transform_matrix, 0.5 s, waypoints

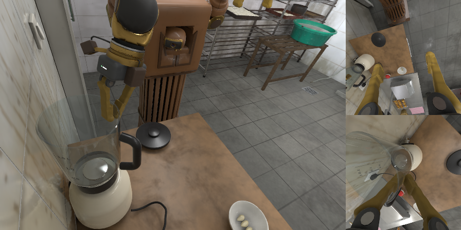R 587 -403 333, 15 -32 -94, -41 84 -35, 3. L 463 33 529, 0 0 -100, 0 100 0, 100. Camera 898 -449 623, -62 40 -68, 43 89 13
right matrix: -0.901 -0.407 0.151 0.587 -0.434 0.842 -0.319 -0.403 0.003 -0.353 -0.936 0.333; gripper: 0.003
left matrix: -1.000 -0.001 -0.004 0.463 -0.001 1.000 0.003 0.033 0.004 0.003 -1.000 0.529; gripper: 0.100

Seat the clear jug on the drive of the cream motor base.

right matrix: -0.901 -0.404 0.157 0.586 -0.433 0.838 -0.332 -0.402 0.003 -0.368 -0.930 0.325; gripper: 0.000
left matrix: -1.000 -0.001 -0.004 0.462 -0.001 1.000 0.002 0.034 0.004 0.002 -1.000 0.529
